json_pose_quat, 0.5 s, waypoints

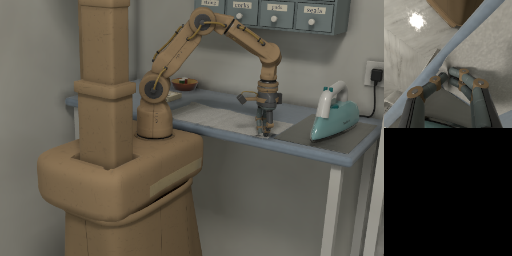R 224 -280 14, 0 -1 -100, 71 71 -1, 2, tips 0 -8 121, 10 8 122, -10 8 122. Camera -1126 -861 472, 81 50 -30, 53 -85 3
{"arm": {"position": [0.224, -0.280, 0.014], "rotation": [0.001, 0.383, 0.924, -0.005], "gripper": 0.002, "thumb": [0.000, -0.008, 0.121], "index": [0.010, 0.008, 0.122], "middle": [-0.010, 0.008, 0.122]}}

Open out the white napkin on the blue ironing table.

{"arm": {"position": [0.224, -0.280, 0.013], "gripper": 0.000, "thumb": [0.000, -0.001, 0.118], "index": [0.010, 0.003, 0.121], "middle": [-0.010, 0.003, 0.120]}}
